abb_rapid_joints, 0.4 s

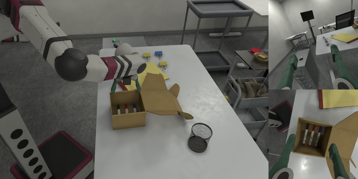R joints -19 68 90 -98 63 -56, 290 -436 923, 17 18 -97, 71 -70 -1, 100. L joints -3 27 63 -45 55 -123, 456 296 953, 78 -62 -7, -63 -78 -4, 100. Torso joints 865. Camera -220 -889 1495, 60 48 -65, 63 -78 0
T_ROB_R: MoveAbsJ [-19.4,68.3,89.9,-98.3,63.4,-56.1], vmax, fine, tool0;
T_ROB_R: g_MoveTo 100.0;
T_ROB_L: MoveAbsJ [-2.8,27.0,62.6,-44.8,55.4,-122.5], vmax, fine, tool0;
T_ROB_L: g_MoveTo 100.0;
Set_torso [865.4];

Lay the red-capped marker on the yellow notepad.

T_ROB_R: MoveAbsJ [-16.9,60.0,83.7,-104.7,63.4,-60.8], vmax, fine, tool0;
T_ROB_R: g_MoveTo 52.9;
